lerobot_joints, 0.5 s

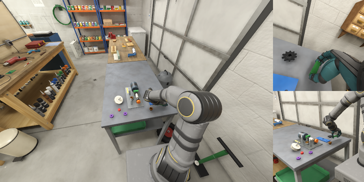R joints 42 19 48 123 112 -62 -19, 442 -112 47, 36 -9 -93, -27 -96 -1, 37, tips 13 14 104, 20 64 105, 5 64 105. Torso joints 530. Base. Camera 21 146 627, 72 -11 -69, -15 -99 0
{"j1.pos": 42.2, "j2.pos": 18.6, "j3.pos": 47.5, "j4.pos": 123.3, "j5.pos": 111.9, "j6.pos": -62.0, "j7.pos": -19.1, "grip.pos": 46, "thumb_x.pos": 12.7, "thumb_y.pos": 14.3, "thumb_z.pos": 104.2, "index_x.pos": 20.3, "index_y.pos": 64.0, "index_z.pos": 105.2, "middle_x.pos": 5.0, "middle_y.pos": 64.0, "middle_z.pos": 104.9, "t1.pos": 530.4, "forward.pos": 0.0, "left.pos": 0.0, "turn_left.pos": 0.0}

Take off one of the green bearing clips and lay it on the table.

{"j1.pos": 40.8, "j2.pos": 23.4, "j3.pos": 43.9, "j4.pos": 124.7, "j5.pos": 106.1, "j6.pos": -61.1, "j7.pos": -13.2, "grip.pos": 28, "thumb_x.pos": 15.1, "thumb_y.pos": 41.0, "thumb_z.pos": 96.5, "index_x.pos": 18.9, "index_y.pos": 49.5, "index_z.pos": 102.1, "middle_x.pos": 4.6, "middle_y.pos": 49.4, "middle_z.pos": 100.1, "t1.pos": 530.4, "forward.pos": 0.1, "left.pos": -0.1, "turn_left.pos": 0.0}
